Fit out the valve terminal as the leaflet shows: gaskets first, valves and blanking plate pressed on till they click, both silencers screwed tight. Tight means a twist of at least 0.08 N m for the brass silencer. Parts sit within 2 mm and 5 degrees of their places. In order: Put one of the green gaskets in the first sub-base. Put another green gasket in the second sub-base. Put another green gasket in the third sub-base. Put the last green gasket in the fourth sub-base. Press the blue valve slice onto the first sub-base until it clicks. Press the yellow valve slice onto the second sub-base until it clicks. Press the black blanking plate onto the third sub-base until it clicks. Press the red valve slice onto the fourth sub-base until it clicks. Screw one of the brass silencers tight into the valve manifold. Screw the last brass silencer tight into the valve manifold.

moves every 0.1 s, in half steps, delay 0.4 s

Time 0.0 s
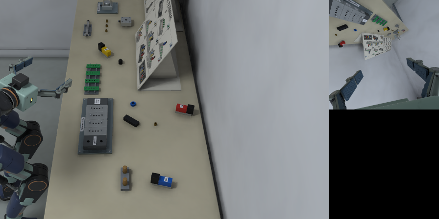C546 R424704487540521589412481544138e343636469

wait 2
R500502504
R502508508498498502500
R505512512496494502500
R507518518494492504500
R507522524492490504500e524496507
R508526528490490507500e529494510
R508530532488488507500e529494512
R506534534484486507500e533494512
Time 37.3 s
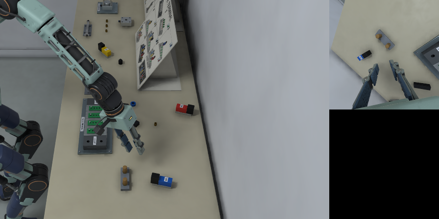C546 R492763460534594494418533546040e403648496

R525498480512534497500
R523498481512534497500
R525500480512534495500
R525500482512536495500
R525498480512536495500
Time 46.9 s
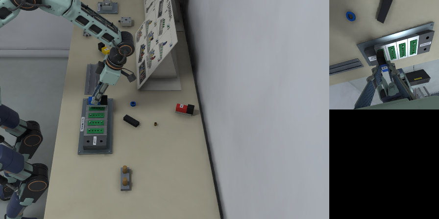C546 R452766521460592497507500400021e410650513

hold
R494502500500498500500
R490506499498494500500
R492508498
R496510500
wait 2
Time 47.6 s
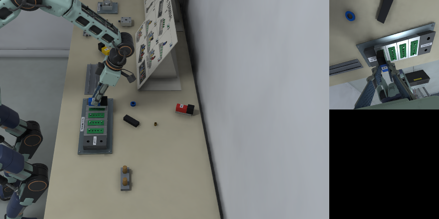C546 R452767521461592497507499400021e410650513

R496498500
R496490500
R496486500
R500492500
hold
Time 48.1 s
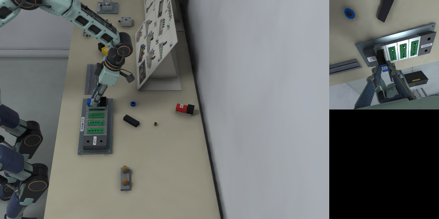C546 R451768521461592495509499400021e410649513

hold
hold
R500504500
R498510500
R498512500
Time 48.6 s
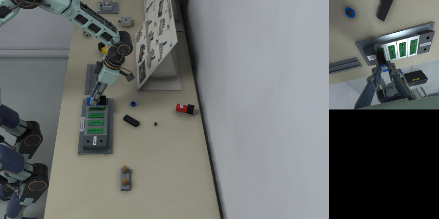C546 R451766521461592495509499400021e410649513

R500510500
hold
R500508500
hold
hold
R500500500
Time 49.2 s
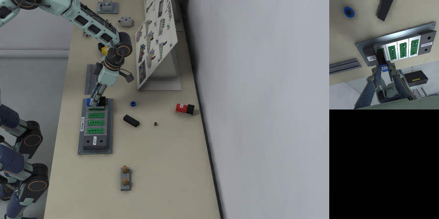C546 R450767521461592495509499400021e410649513

R500492500
R500490500
R500492500
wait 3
R500504500498500502500
R500510500
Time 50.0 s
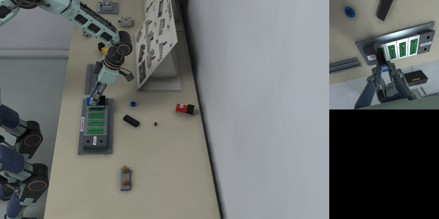C546 R450766521461592495509499400021e409648513

R502512500
R500510500
R500508500
hold
hold
R502498500
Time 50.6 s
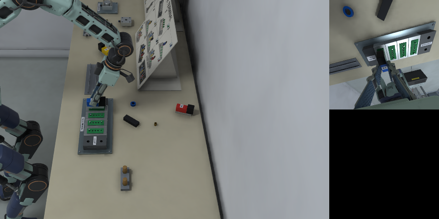C546 R450767521460591494509498400021e411650514

R502490500
R500488500
hold
hold
hold
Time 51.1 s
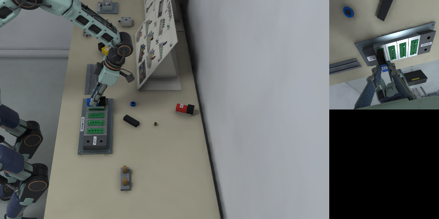C546 R451767521460591494509498400021e410650514

R500504500
R500510502
R500512502
R500510500
hold
hold
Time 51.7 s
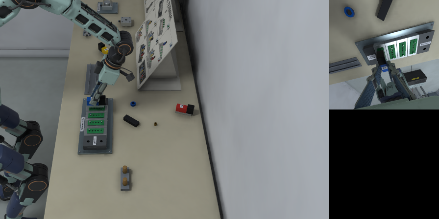C546 R450766521460591494509498400021e410649514

R500498500
R500490500
R500488500
R500492500
hold
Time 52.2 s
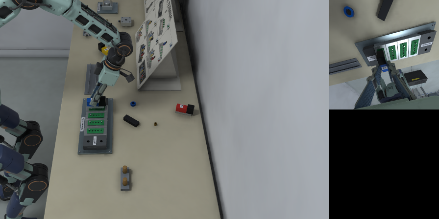C546 R450767521460592494509498400021e410650514

hold
R500504500
R500510498
R500514498
R500512500
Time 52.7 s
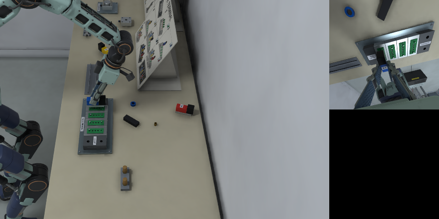C546 R450765521460591494509498400021e410649514

hold
R500508500500500502500
hold
hold
R500498500
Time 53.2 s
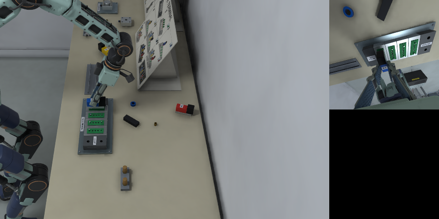C546 R450767521460592494509498400021e411650514

R500490500
R500488500
hold
hold
R500498500
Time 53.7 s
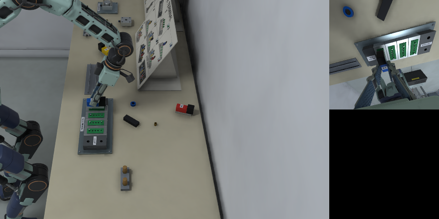C546 R450766521459591494509498400021e410649514

hold
hold
R500506502
R498512502
R498512500
R500510500
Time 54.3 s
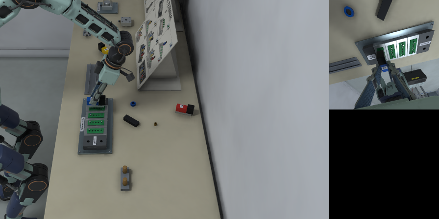C546 R450765521459591494509498400021e410649514

hold
hold
R502498500
R502490500
R500488500
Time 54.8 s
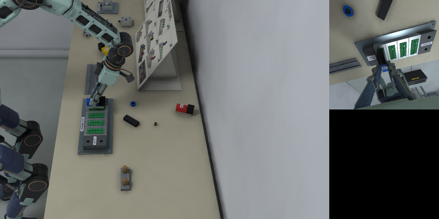C546 R450767521460591494509498400021e411650514

hold
hold
R500498500
hold
hold
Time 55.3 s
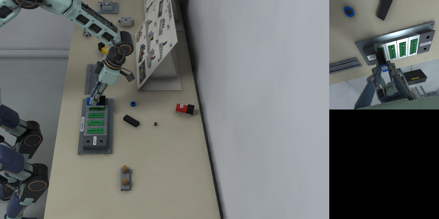C546 R450766521459591494509498400021e410649514

R500506500
R502512500
R502514500
R500512500e505508490
Re503506490
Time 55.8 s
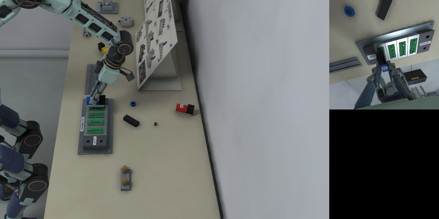C546 R450765521459591494509498400021e410649514

hold
R500508500
hold
R500506500
R500498500
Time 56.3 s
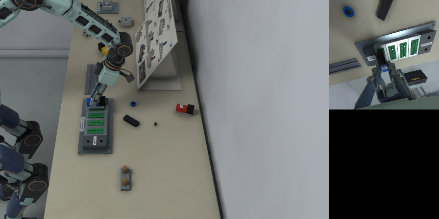C546 R450767521460591494509498400021e411650513

R500490500
R500488500
hold
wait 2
R504506498502502500500
R506512498
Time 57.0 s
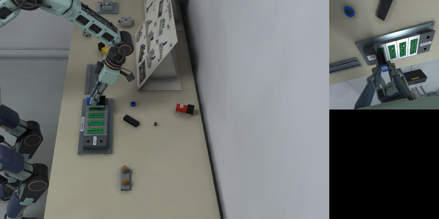C546 R450766521459591494509498400021e410649513

R506514500502502500500
R502512502
R500512500
R500512500
R500508500
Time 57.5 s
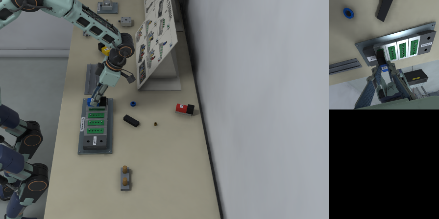C546 R451768521459591496508499400021e411651512

hold
R500500500
R500494500
R500492500
hold
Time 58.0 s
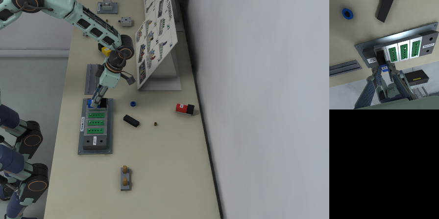C546 R451769521460592496508499400021e412651512

hold
R500500498
R500506498
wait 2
R500504498
R500500498500500502515
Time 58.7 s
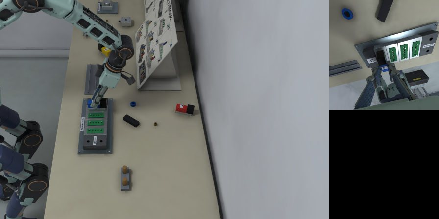C546 R451769521460592496508499400021e412651513

R500500498500500502506
hold
hold
R500496502
R500474502
R500448504
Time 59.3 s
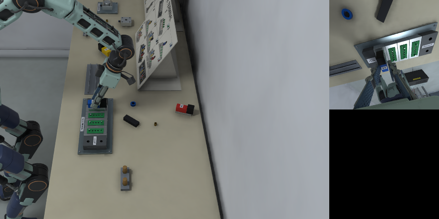C546 R451769521459591496508499400027e412652512

R499434516504498496500
R498438538505494492500
R496464568509490487500
R496492594513486481540
R497508608515482479540
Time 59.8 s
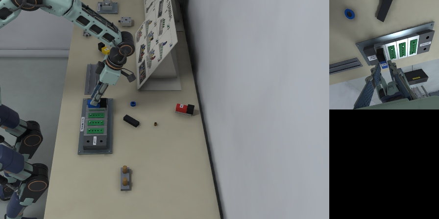C546 R451764521459591496508499400027e410649513

R495510609513482479540
R497510606513484477540
R495508609513484477540
R495508607513484477530
R497510608512482475500
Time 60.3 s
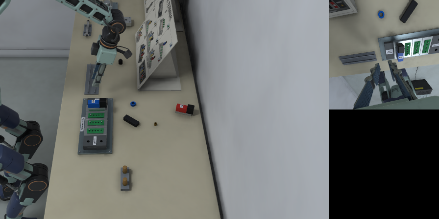C546 R451756544475597501521507402041e400639520

R497508606510482475500e490494529
R495508609511482475500
R495510607510484475500
R495508607509484475500
R495508609507482476500
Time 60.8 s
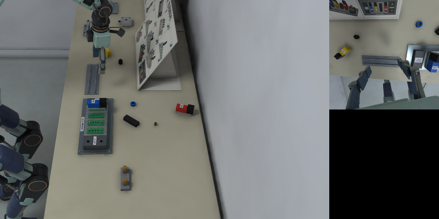C546 R450759570493599508537510407091e396636527

R496512604507484476500
R496518600507484476500
R497522588505486478500
R499530556503492484500
R499536524502496492500
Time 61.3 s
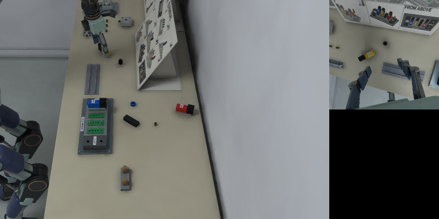C546 R449761602515597517555506417091e394637543

R502524504
R502512500
hold
hold
hold
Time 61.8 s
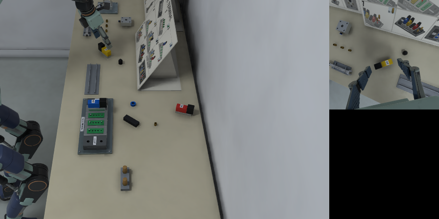C546 R448769619527594521563500422091e392641556

R502508504500494498500
R502520508500488498500
R502532508498488500500
R502538506498492500500
R500538502
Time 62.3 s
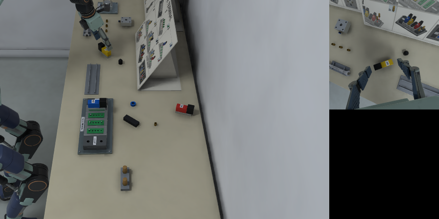C546 R449770619527594522564499423091e393641556

R500534500
R500520500
R500506500
hold
R500498500500500500460
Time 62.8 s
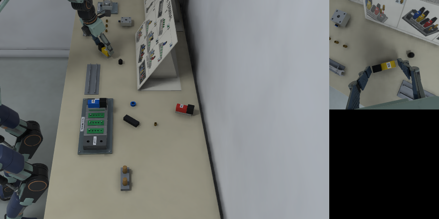C546 R449778620526594522569499427091e396646559

R500500500500500500460
R500500500500500500460
R500500500500500500460
R500500500500500500490
R500500500500500500490
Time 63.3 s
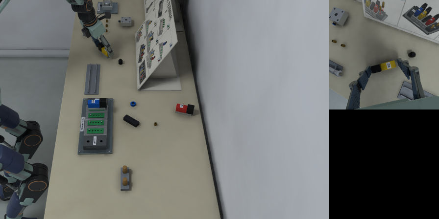C546 R449780620526594522568498427080e397647561

R500500500500500500490
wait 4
R500476500
R500452498
R501432490500506502500
R503432478500514504500
